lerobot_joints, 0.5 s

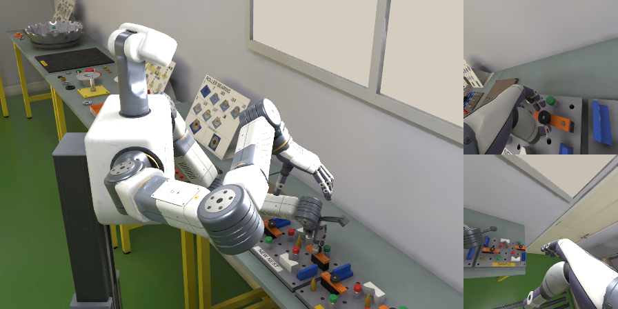R joints 108 50 -81 128 -103 93 -103, 460 -150 454, 0 0 -100, 100 0 0, 96, tips 15 -12 123, 21 106 124, 4 106 125, -13 107 122, -28 104 102. L joints 28 5 -35 79 -18 -106 95, 567 167 64, 1 0 -100, -34 -94 -1, 36, tips 15 -21 124, 24 -72 125, 6 -72 125, -10 -40 66, -21 -39 60. Torso joints 888. Base. Camera 295 -1302 1126, 0 90 -44, 100 0 -1
{"right_j1.pos": 108.1, "right_j2.pos": 49.9, "right_j3.pos": -81.2, "right_j4.pos": 128.4, "right_j5.pos": -103.1, "right_j6.pos": 93.0, "right_j7.pos": -102.7, "right_grip.pos": 100, "right_thumb_x.pos": 15.0, "right_thumb_y.pos": -11.9, "right_thumb_z.pos": 123.1, "right_index_x.pos": 21.1, "right_index_y.pos": 105.6, "right_index_z.pos": 124.2, "right_middle_x.pos": 4.0, "right_middle_y.pos": 106.2, "right_middle_z.pos": 125.3, "right_ring_x.pos": -12.5, "right_ring_y.pos": 106.7, "right_ring_z.pos": 121.6, "right_little_x.pos": -28.1, "right_little_y.pos": 104.4, "right_little_z.pos": 102.2, "left_j1.pos": 28.4, "left_j2.pos": 4.9, "left_j3.pos": -34.7, "left_j4.pos": 79.2, "left_j5.pos": -18.4, "left_j6.pos": -105.9, "left_j7.pos": 94.8, "left_grip.pos": 37, "left_thumb_x.pos": 15.3, "left_thumb_y.pos": -21.4, "left_thumb_z.pos": 124.3, "left_index_x.pos": 24.2, "left_index_y.pos": -72.3, "left_index_z.pos": 125.4, "left_middle_x.pos": 6.5, "left_middle_y.pos": -72.0, "left_middle_z.pos": 125.0, "left_ring_x.pos": -9.6, "left_ring_y.pos": -40.2, "left_ring_z.pos": 65.9, "left_little_x.pos": -21.2, "left_little_y.pos": -38.9, "left_little_z.pos": 59.8, "t1.pos": 887.9, "forward.pos": 0.0, "left.pos": 0.0, "turn_left.pos": 0.0}

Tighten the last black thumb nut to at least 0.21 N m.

{"right_j1.pos": 108.0, "right_j2.pos": 49.9, "right_j3.pos": -81.2, "right_j4.pos": 128.6, "right_j5.pos": -103.2, "right_j6.pos": 93.0, "right_j7.pos": -102.6, "right_grip.pos": 100, "right_thumb_x.pos": 14.9, "right_thumb_y.pos": -11.9, "right_thumb_z.pos": 123.1, "right_index_x.pos": 21.1, "right_index_y.pos": 105.6, "right_index_z.pos": 124.3, "right_middle_x.pos": 3.9, "right_middle_y.pos": 106.2, "right_middle_z.pos": 125.3, "right_ring_x.pos": -12.6, "right_ring_y.pos": 106.7, "right_ring_z.pos": 121.6, "right_little_x.pos": -28.1, "right_little_y.pos": 104.4, "right_little_z.pos": 102.2, "left_j1.pos": 35.0, "left_j2.pos": -6.6, "left_j3.pos": -22.1, "left_j4.pos": 60.7, "left_j5.pos": -26.4, "left_j6.pos": -115.6, "left_j7.pos": 115.9, "left_grip.pos": 27, "left_thumb_x.pos": 15.3, "left_thumb_y.pos": -26.4, "left_thumb_z.pos": 124.3, "left_index_x.pos": 23.2, "left_index_y.pos": -67.3, "left_index_z.pos": 125.4, "left_middle_x.pos": 6.5, "left_middle_y.pos": -68.0, "left_middle_z.pos": 125.0, "left_ring_x.pos": -9.7, "left_ring_y.pos": -40.2, "left_ring_z.pos": 65.3, "left_little_x.pos": -21.1, "left_little_y.pos": -38.9, "left_little_z.pos": 59.9, "t1.pos": 888.6, "forward.pos": -0.1, "left.pos": 0.2, "turn_left.pos": 0.0}
